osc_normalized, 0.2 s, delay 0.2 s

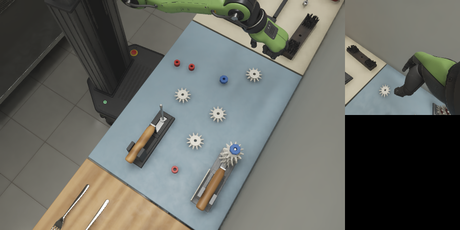R 620 -72 195, 0 16 -99, 100 0 0, 37, tips 15 11 124, 15 82 125, 6 43 74, -10 40 66. Base. Camera 580 -625 916, -16 32 -93, 91 41 -1

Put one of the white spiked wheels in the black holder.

[0.000, 0.011, -0.260, -0.034, 0.008, 0.036, 0.23, 0.000, 0.000, 0.000, 0.000, 0.000, 0.000, 0.000, 0.000, 0.000, 0.000, 0.000, 0.000, 0.000, 0.000, 0.000]
